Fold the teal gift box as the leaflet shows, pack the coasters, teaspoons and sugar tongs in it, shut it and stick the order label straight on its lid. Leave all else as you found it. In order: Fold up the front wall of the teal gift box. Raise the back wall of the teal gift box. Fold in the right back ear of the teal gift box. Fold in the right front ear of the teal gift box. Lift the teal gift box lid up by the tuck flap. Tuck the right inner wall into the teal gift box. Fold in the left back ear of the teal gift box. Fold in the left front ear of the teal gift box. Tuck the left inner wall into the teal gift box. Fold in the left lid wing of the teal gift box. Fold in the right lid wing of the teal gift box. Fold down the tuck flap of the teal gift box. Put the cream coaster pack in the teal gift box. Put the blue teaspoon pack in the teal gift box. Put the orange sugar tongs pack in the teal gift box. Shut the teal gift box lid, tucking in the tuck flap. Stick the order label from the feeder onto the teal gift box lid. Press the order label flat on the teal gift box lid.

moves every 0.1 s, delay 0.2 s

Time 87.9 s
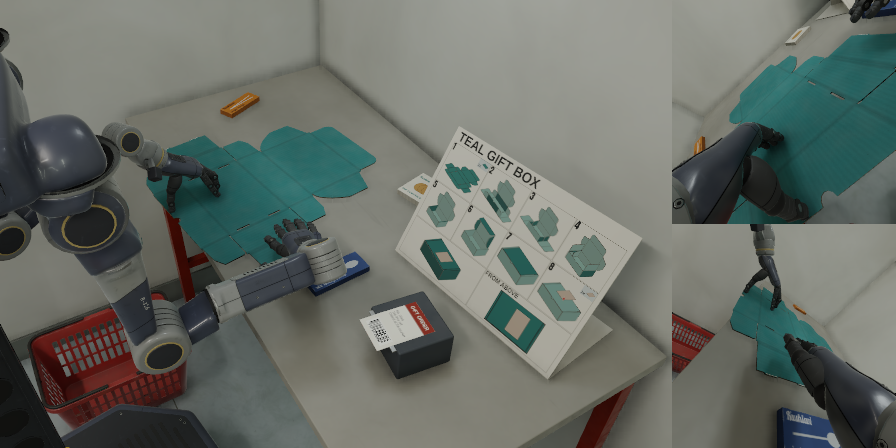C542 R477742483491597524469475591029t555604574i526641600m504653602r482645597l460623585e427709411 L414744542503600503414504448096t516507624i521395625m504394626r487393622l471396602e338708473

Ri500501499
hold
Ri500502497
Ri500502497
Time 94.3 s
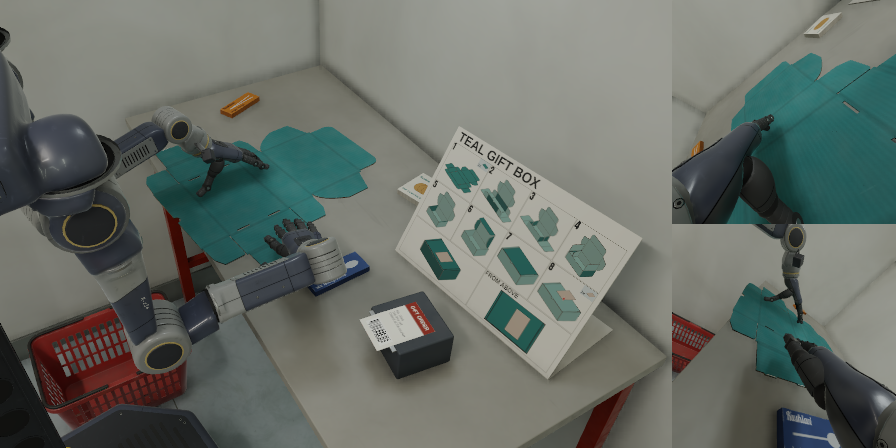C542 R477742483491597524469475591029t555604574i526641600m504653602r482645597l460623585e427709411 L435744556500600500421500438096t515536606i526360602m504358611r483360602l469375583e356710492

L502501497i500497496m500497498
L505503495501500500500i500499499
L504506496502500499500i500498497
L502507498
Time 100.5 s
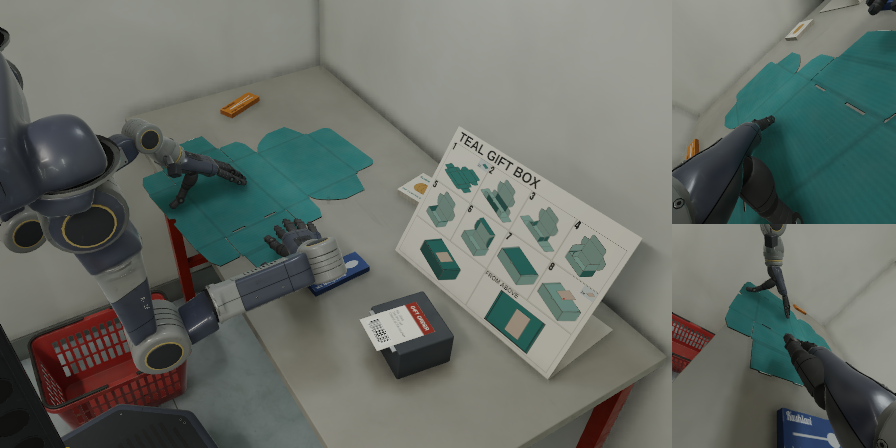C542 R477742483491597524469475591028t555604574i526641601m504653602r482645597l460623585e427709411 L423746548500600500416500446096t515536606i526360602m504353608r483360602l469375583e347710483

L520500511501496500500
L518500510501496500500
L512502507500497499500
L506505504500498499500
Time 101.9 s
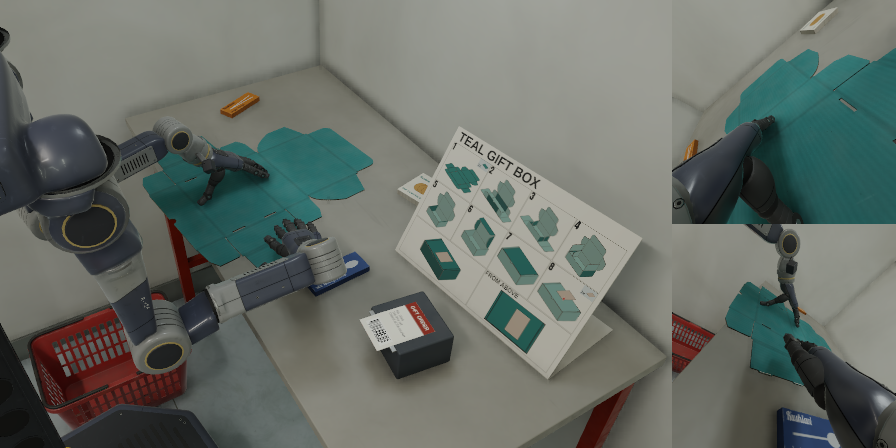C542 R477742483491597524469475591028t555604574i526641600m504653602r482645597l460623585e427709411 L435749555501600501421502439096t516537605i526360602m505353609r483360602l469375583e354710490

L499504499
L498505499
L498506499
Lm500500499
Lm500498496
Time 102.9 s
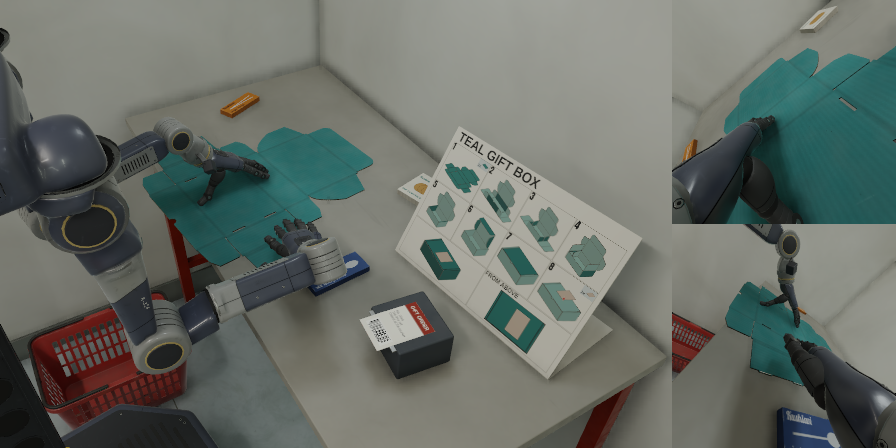C542 R477742483491597524469475591028t555604574i526641600m504653602r482645597l460623585e427709411 L435750555500600500421500439096t515537605i526360602m504350604r483360602l469375583e354710490

L491506495500501500500
L490506494500502500500m501505506
L490506494m502508508
L491507495500501500500m503511510
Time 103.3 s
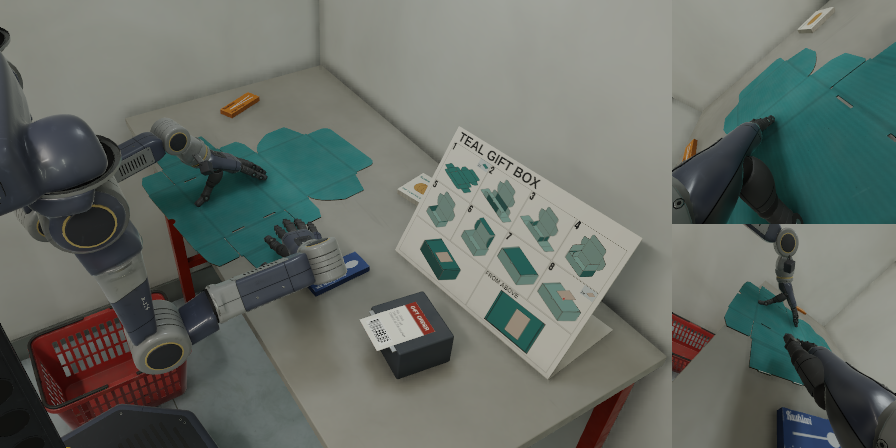C542 R477742483491597524469475591029t555604574i526641600m504653602r482645597l460623585e427709411 L433750553500600500420500440096t516537605i526360602m503350605r483360602l469375583e352710488

L491507495500501500500m503514511
L492507496
L493508496499501500500
hold
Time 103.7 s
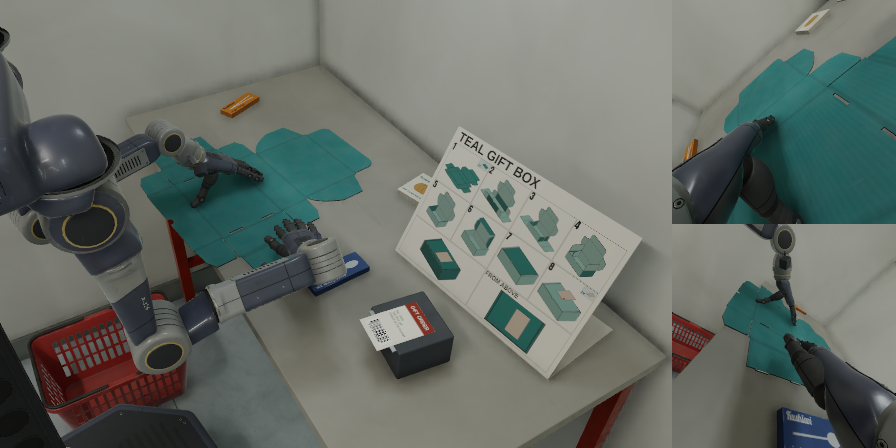C542 R477742483491597524469475591029t555604574i526641600m504653602r482645597l460623585e427709411 L431749552501600501419502441096t516537605i526360602m506353609r483360602l469375583e351710487

hold
Lm497499499
Lm495498498
L496508498m494498498
Lm495500500
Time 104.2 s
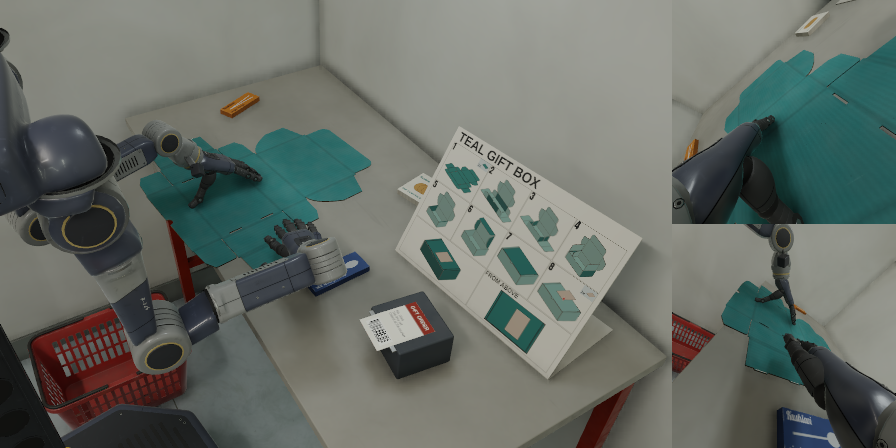C542 R477742483491597524469475591029t555604574i526641600m504653602r482645597l460623585e427709411 L430750552501600501419501441096t515537605i526360602m505352607r483360602l469375583e350710486

Re497500507 Lm497503503
Re495500511 Lm500506506
Re496499511
Re497499510
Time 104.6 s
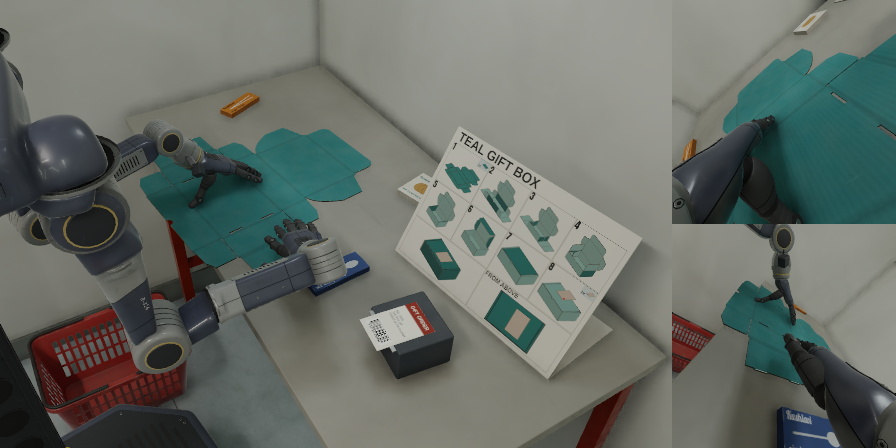C542 R477742483491597524469474591029t555604574i526641600m504653602r482645597l460623585e426709414 L431750552500600500419501442096t515537605i526360602m501350606r483360602l469375583e351710487

Ri500502497e497499510 L496507498500500500500
Re497499510
Re496498511
Re496498512
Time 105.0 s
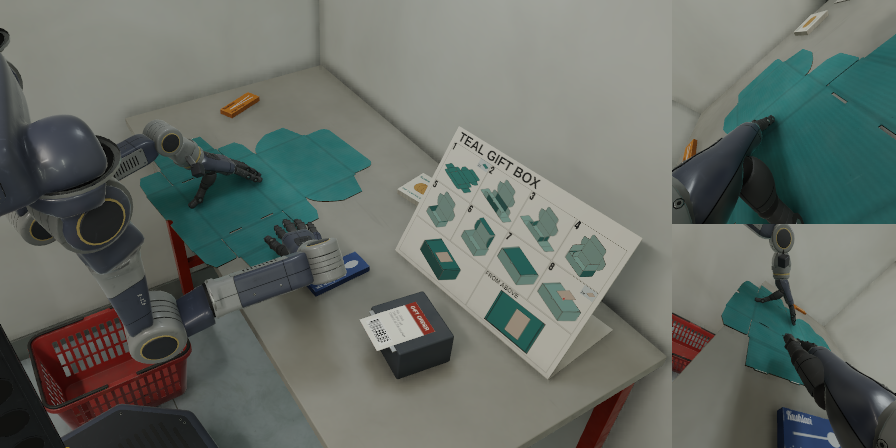C542 R477742483491597524469474591029t555604574i526641600m504653602r482645597l460623585e424709418 L431750552501600501419501442096t516537605i526360602m502351607r483360602l469375583e351710487

R498500500 Lt500499501i500498498m502501501
R495499500e495500503 L496505498t500500501i500499499m501500500
R491499499500502500500 L496502499t499500500m500499499r500499499
R481499498500503500500 L497497499t499500500i500499498m499499498r500498497
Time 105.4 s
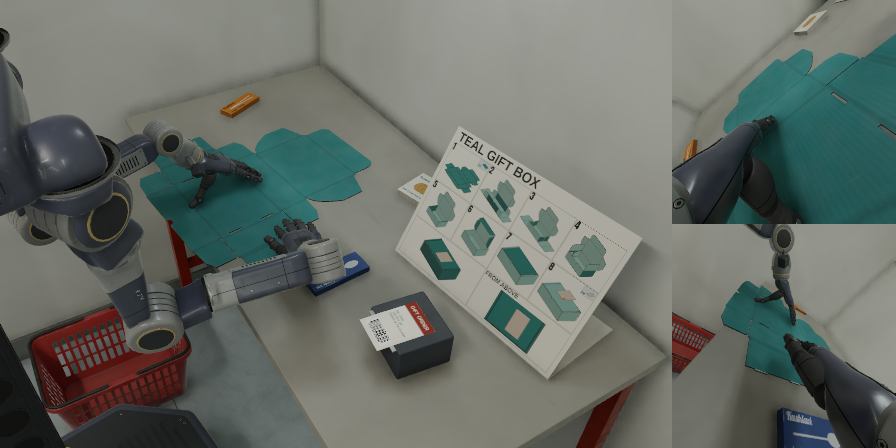C542 R476742483491597524469474591028t555604574i526641601m504653602r482645597l460623585e422709421 L430750552500600501419501442096t516537605i526360601m503351606r483360602l469375583e351710487

R472499497501504500500 L498492500t499500500i500497497m499498497r500497496
R466500497501505500500 L499488501500501499500i499497496m500499497r501497495
R463500497501506500500 L500487500500504499500i497499497m501501496r502497495
R462500498502506500500 L500491499500508499500t500499500i496505503m502510500r503503500
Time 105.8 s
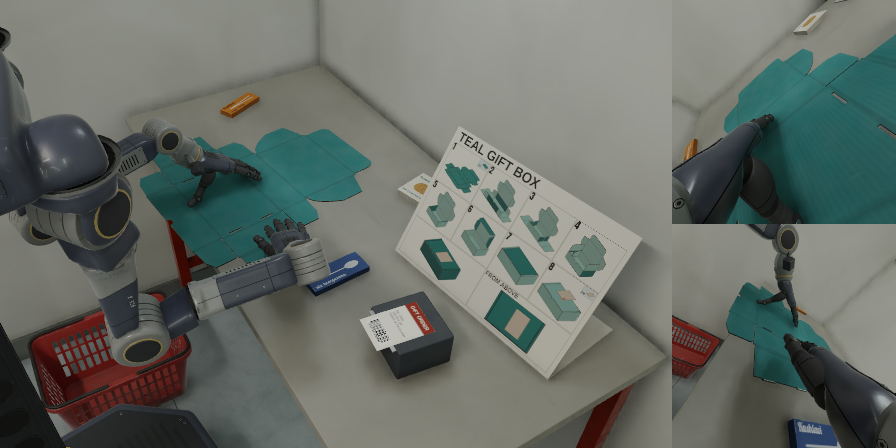C542 R465742482493597525474474593028t555604574i526641601m504653602r482645597l460623585e414710407 L430747552500600500418500442096t515537605i526357598m502349603r483357598l469375583e351710487

R462500498502506500500 L500496499500512500500t500499500i497508506m501514503r503507504
R462500498502506501500 L499499499500515500500t500499501i498510508m501511504r502507505
R462500498502506501500 L499500499500516499500m500510504r502508505
R462500498501506500500 L499500498500517499500i499505504r501506504
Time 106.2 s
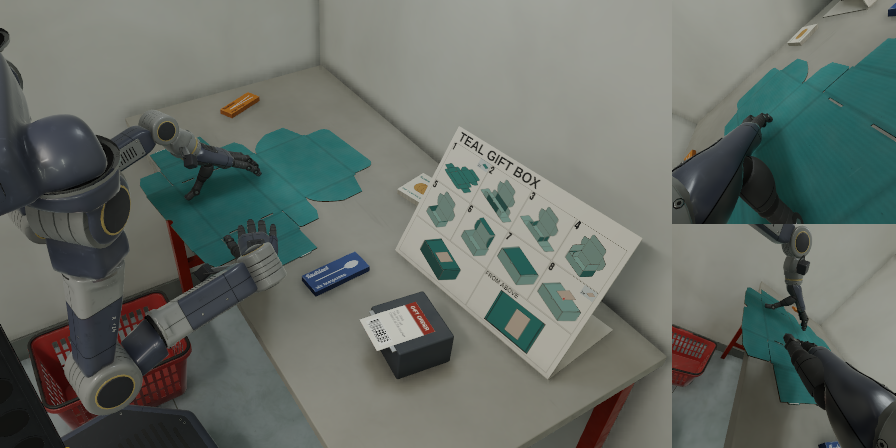C542 R451742481495596527482473594028t555604574i526641601m504653602r482645597l460623585e409707385 L430745552501600500411501454096t515536605i522363602m504361604r486361600l469375583e353710489

R462501498501506500500 L498500498500517500500m500505502
R463501498502506500500 L499499499500516500500r500502501
R464502499502506500500 L499500499500516499500
R465503502501506500500 L499500499500516499500
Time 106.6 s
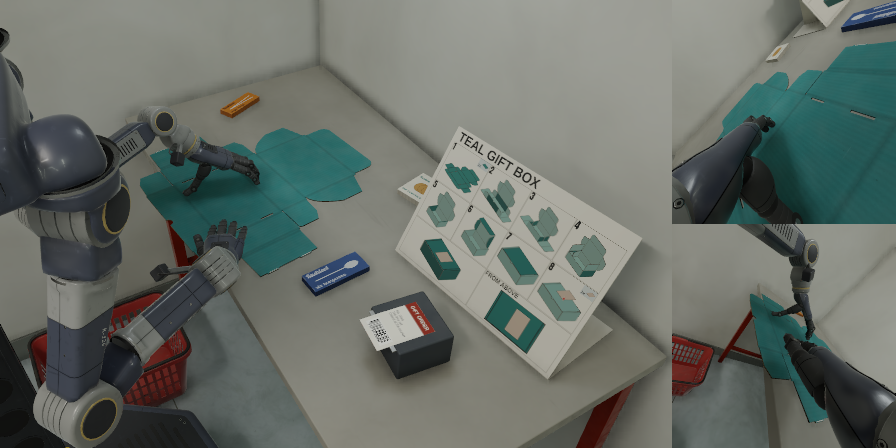C542 R435742481497596529491471595028t555604574i526641601m504653602r482645597l460623585e407701370 L430745551501600500402501478096t515536606i521370607m504369608r487368604l469375583e355710491

R467505504501506500500 L498500498499516500500
R470507506502506500500 L498499499499516500500
R472509506502506500500 L499500498500517500500
R472510507502506500500 L499500498500517500500
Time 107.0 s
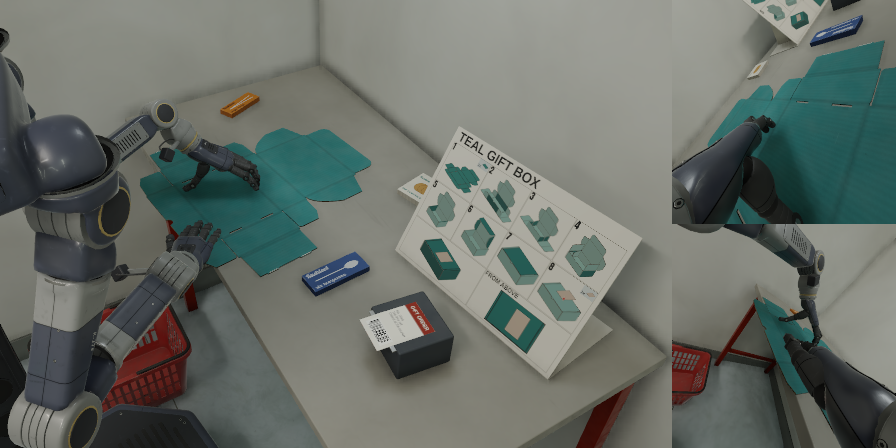C542 R420744482500595531501469595028t555604574i526641601m504653602r482645597l460623585e401697366 L429745550502600499400502502096t515536606i521370607m504369608r487369604l469375583e358709496

R471510507502506500500 L499500498500516499500
R470509508502507500500 L499500498500516499500
R470508509502507500500 L499500498500517500500
R471508509502506499500 L499500498500517500500
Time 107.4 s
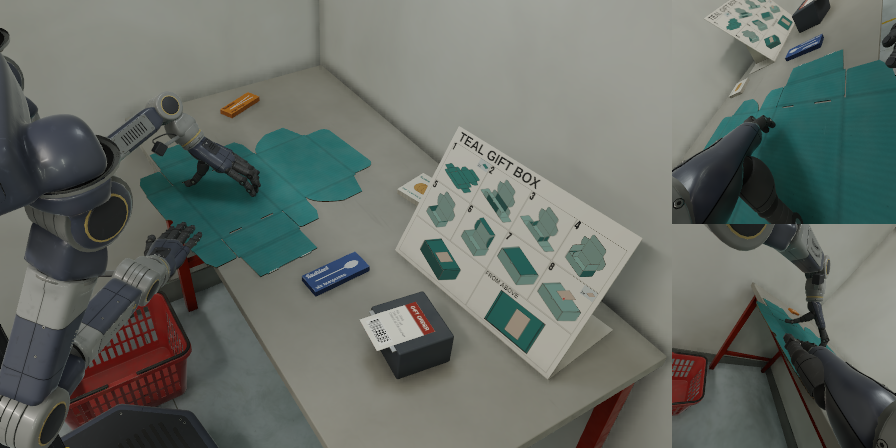C542 R408748485503594533510467594028t555604574i526641601m504653602r482645597l460623585e386694370 L429745550503600499404503528096t515536606i521370607m504369608r487369604l469375583e361708501

R472508508502506499500 L499500498499516500500
R477506506502505500500 L499500499499515500500
R488503503501503500500 L499499499500513500500
R497501500 L499499498500507500500
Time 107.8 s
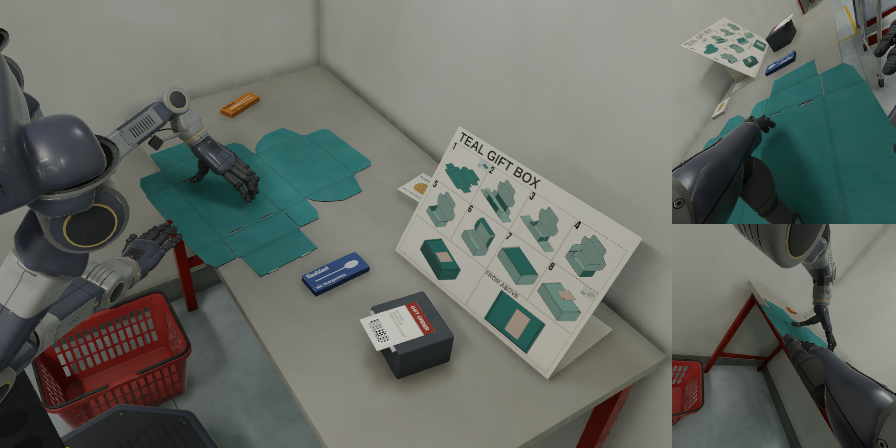C542 R396751489508593535519464591028t555604574i526641601m504653602r482645597l460623585e369686378 L429745549502600497414503551096t515536606i521370607m504369608r487369604l469375583e365706507

hold
hold
hold
hold
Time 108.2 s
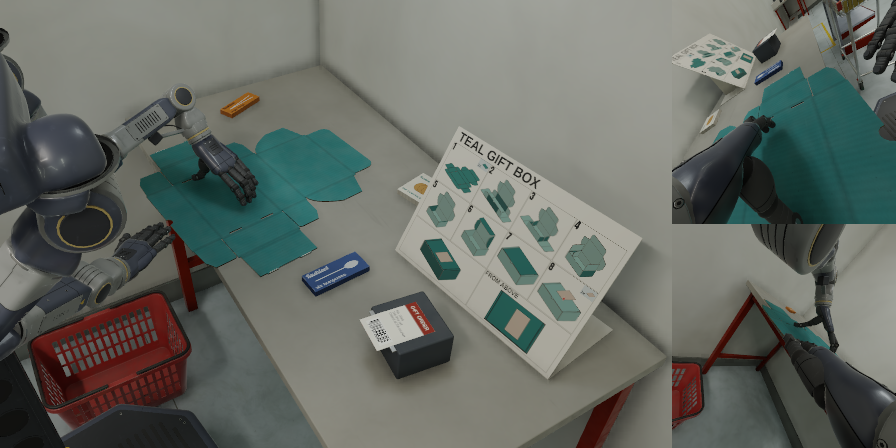C542 R394752490508593535520464591028t555604574i526641601m504653602r482645597l460623585e367685379 L429745549502600497419503559096t515536606i521370607m504369608r487369604l469375583e366706508

hold
hold
Re504503497
hold
hold
